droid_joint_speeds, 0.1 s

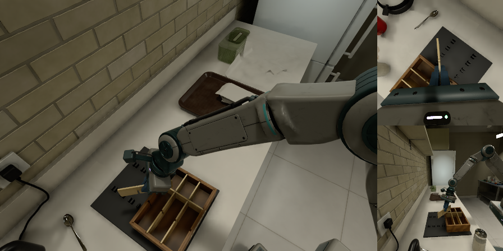R joints 9 36 26 105 11 25 -59, 602 181 135, 23 39 -89, 87 -50 1, 3. Torso joints 580. Camera 340 254 734, 46 -41 -78, -65 -76 1

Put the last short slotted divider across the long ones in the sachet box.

[-0.60, -0.49, -0.57, 0.74, 0.28, -0.76, 1.06, 1.00, 0.000]
